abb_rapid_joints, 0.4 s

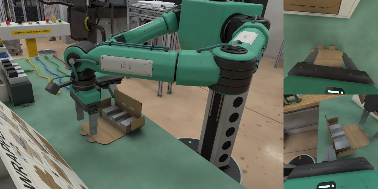R joints 67 8 -72 79 103 -59 130, 569 199 48, -23 78 -59, 96 28 0, 0. L joints 85 42 -87 78 87 -89 52, 697 304 38, 0 0 -100, 28 -96 0, 83. Torso joints 578. Camera 759 894 416, -34 -84 -43, -93 35 5
T_ROB_R: MoveAbsJ [67.2,8.2,-72.4,78.7,103.1,-58.9,130.2], vmax, fine, tool0;
T_ROB_R: g_MoveTo 0.0;
T_ROB_L: MoveAbsJ [85.4,42.0,-86.7,77.7,86.6,-89.2,51.6], vmax, fine, tool0;
T_ROB_L: g_MoveTo 83.3;
Set_torso [577.6];

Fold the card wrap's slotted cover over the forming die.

T_ROB_R: MoveAbsJ [65.2,12.5,-71.6,83.8,105.2,-62.5,126.6], vmax, fine, tool0;
T_ROB_L: MoveAbsJ [85.0,49.7,-84.6,86.1,88.0,-88.8,55.9], vmax, fine, tool0;
T_ROB_L: g_MoveTo 85.8;
